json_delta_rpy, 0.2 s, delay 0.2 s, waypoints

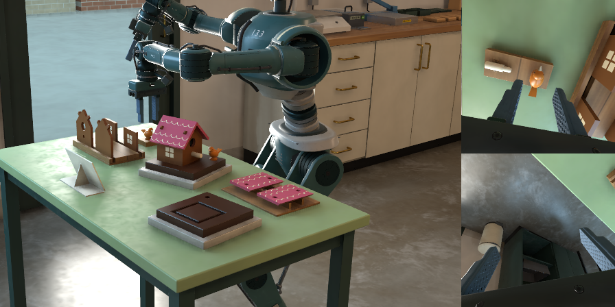R 428 -332 241, 40 -13 -91, 30 95 0, 110. L 430 -66 89, 0 1 -100, 93 36 0, 42. Base. Camera 880 2028 678, -31 -90 -31, -95 32 3

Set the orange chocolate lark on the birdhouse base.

{"right": {"position": {"x": -0.7, "y": 0.2, "z": 0.0}}, "left": {"position": {"x": -0.1, "y": -1.7, "z": -7.2}, "rotation": {"roll": -0.1, "pitch": -0.1, "yaw": -0.3}}, "base": {"forward": -0.1, "left": -0.3, "turn_left": 0.0}}
